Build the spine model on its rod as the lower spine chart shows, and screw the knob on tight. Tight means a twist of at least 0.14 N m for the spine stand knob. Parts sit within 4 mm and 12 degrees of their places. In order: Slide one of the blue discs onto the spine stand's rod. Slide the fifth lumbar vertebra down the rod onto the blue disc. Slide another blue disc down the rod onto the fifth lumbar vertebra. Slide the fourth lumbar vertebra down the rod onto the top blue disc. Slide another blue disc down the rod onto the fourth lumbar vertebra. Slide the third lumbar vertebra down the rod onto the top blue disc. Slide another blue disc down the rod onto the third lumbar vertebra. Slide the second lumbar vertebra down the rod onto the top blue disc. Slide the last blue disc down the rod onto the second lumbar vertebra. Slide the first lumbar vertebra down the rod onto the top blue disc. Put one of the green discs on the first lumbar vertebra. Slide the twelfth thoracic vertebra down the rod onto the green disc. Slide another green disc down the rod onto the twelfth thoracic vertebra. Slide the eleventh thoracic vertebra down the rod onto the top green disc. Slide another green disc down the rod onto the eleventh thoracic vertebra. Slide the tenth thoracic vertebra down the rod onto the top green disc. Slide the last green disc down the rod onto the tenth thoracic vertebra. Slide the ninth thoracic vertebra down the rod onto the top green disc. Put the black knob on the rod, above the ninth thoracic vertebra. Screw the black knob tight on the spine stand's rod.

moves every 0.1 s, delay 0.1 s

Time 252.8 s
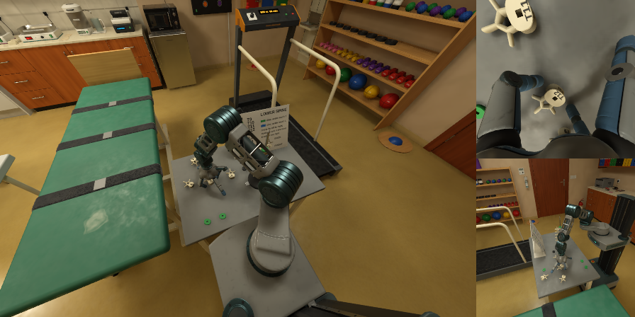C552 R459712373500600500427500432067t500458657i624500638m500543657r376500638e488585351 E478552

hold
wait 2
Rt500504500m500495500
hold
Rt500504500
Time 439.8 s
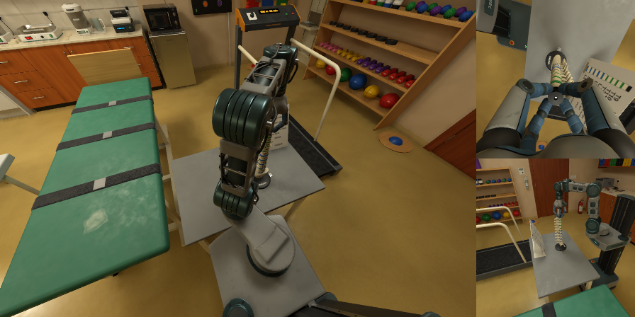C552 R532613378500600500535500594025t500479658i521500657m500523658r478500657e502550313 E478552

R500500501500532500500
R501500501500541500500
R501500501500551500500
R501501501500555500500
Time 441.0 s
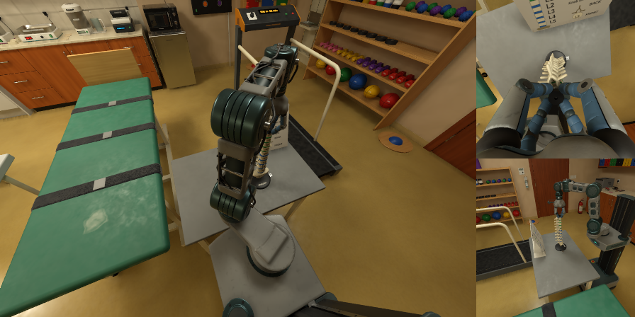C552 R533613378500600500555500416024t500481657i521500658m500523658r478500657e501550313 E478552

R500500499500555500500
R500500499500556500500i487501494m500485493r511501495
R500500499500544500500
R500500499500523500500t500507497i486501494r511501495
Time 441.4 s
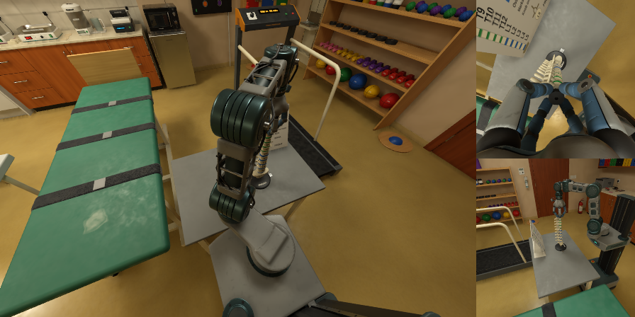C552 R533613378500600500491500400024t500480658i522500658m500523658r479500657e501551313 E478552

Rt500508496i486501494r511501495
Ri486502494r510502496
Ri486502494r510502496
Rt500507498i490501496m500489495r508501497
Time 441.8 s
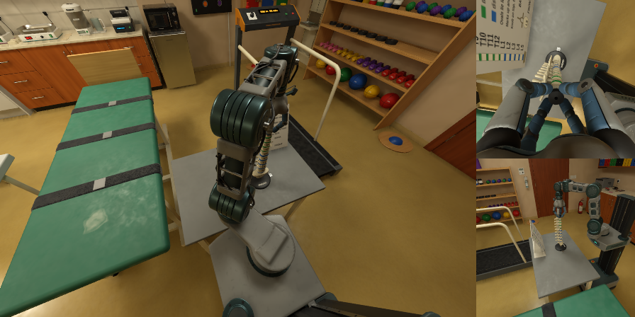C552 R533613378500600500480500402027t500478658i523500659m500524658r478500657e501551313 E478552

Rt500502500i496500499m500496499r503500499
Rt500499500i501500500m500501500r499500500
Rt500497500i503500500m500503500r497500500
Rt500495499i505500499m500505499r495500499
Rt500486499i514500499m500514500r486500500
Rt500488499i511500499m500509500r489500500
Rt500493500i507500500
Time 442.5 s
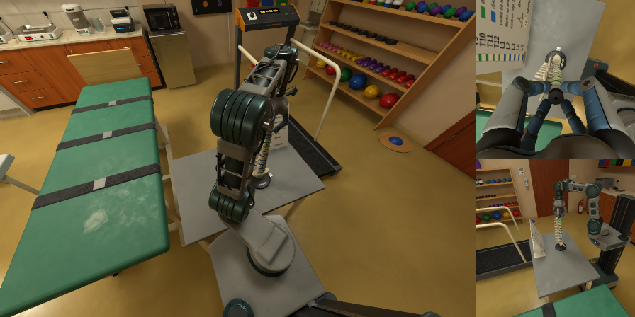C552 R533613378500600500479500402045t500469658i531500658m500532658r470500657e501551313 E478552

Rr498500500
hold
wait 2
R500496500t500488500i511500500m500512500r488500501
R501490499t500477500i523500500m500524500r476500501
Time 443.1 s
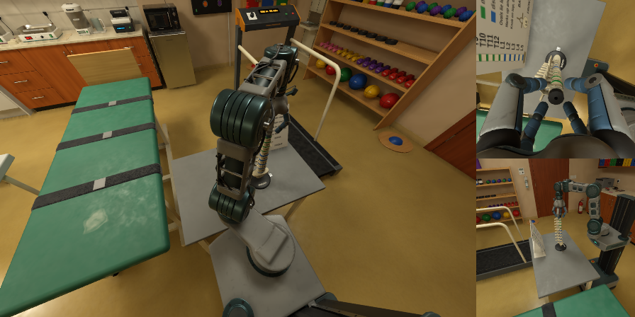C552 R533612378500600500479500402055t500463658i537500658m500537658r464500657e501551313 E478552

R502482499t500467500i533500500m500534500r466500500e499502503
R505475498t500464499i538500499m500538499r462500499e502501504
R512469494500499500500t500464499i534500500m500533500r466500500e507499504
R522468490500498500500t500477500i527500499m500527499r473500499
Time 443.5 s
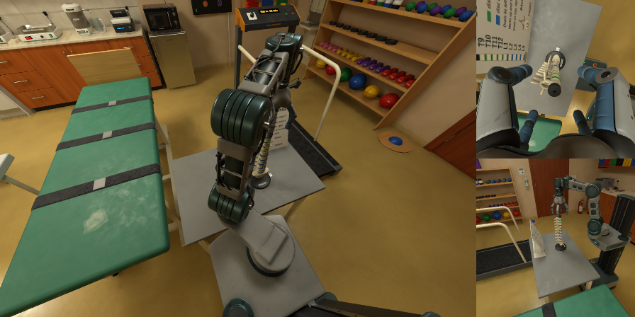C552 R535602377500600501479501402139t500419658i577500659m500577658r423500658e502551314 E478552

R531477484499496500500t500487499i516500499r484500499
R536488480499493500500
R539499479499492500500
R540506480500492501500
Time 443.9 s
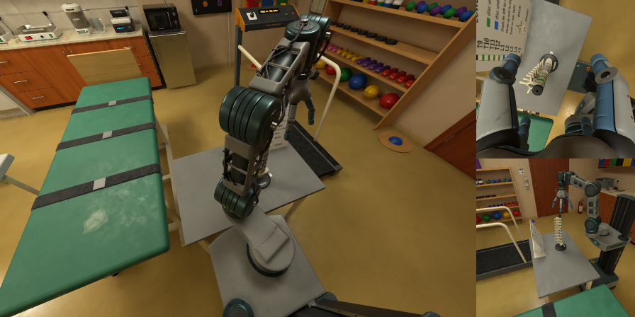C552 R549596369500600500488500401161t500407657i593500658m500593657r407500657e506550314 E478552

R539512479500492500500
R537517478500492500500
R533522479499492500500
R529526482499492499500
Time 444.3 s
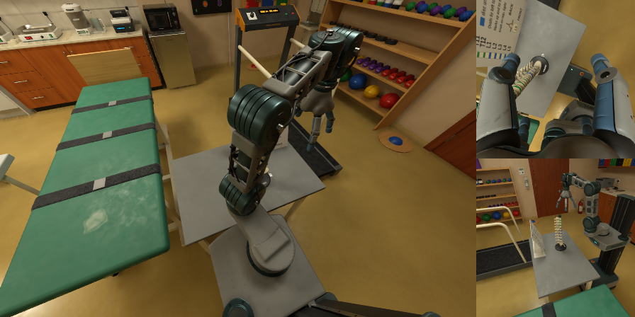C552 R564603360499600500500500400161t500407657i593500658m500594657r407500657e510550315 E478552

R522526487500493499500
R514522491500495499500
R507515495500497500500
R502509497
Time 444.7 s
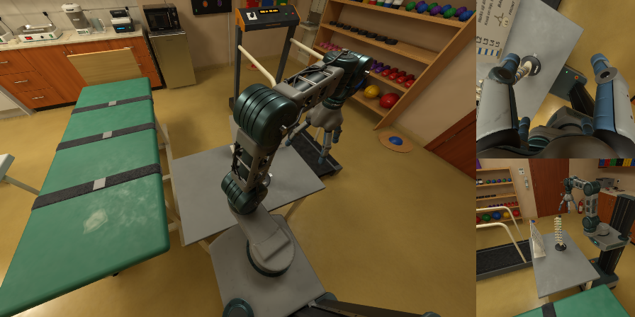C552 R571612356499600500508500400161t500407657i593500658m500594657r407500657e512550315 E478552

R501504499
hold
hold
R500500500
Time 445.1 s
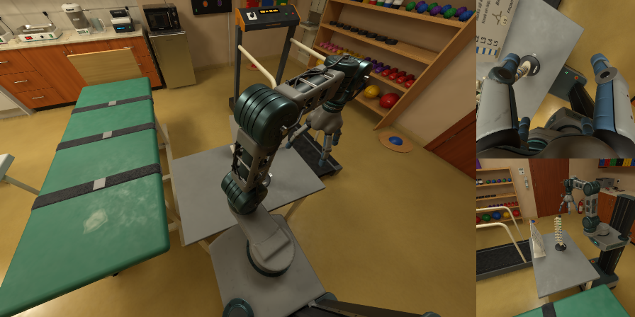C552 R571613356500600500508500400161t500407657i593500658m500594657r407500657e512550315 E478552

hold
hold
hold
hold
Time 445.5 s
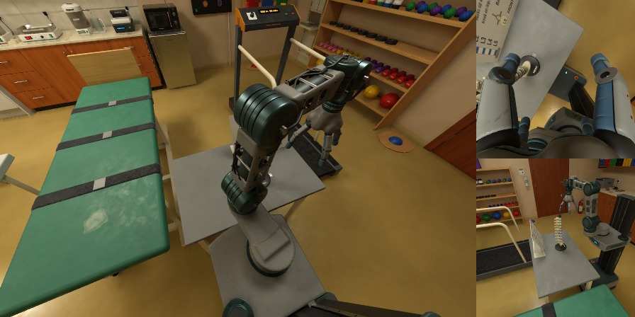C552 R571613356500600500508500400161t500407657i593500658m500594657r407500657e512550315 E478552

hold
hold
hold
hold
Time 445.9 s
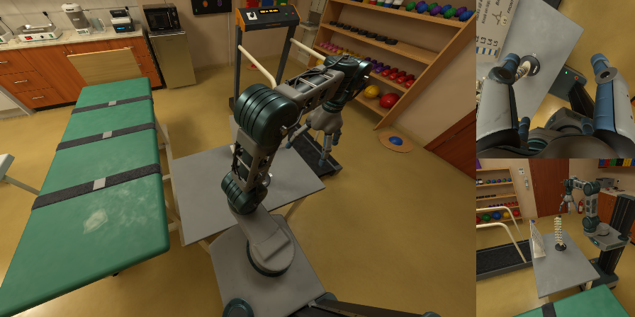C552 R571613356500600500508500400161t500407657i593500658m500594657r407500657e512550315 E478552

done
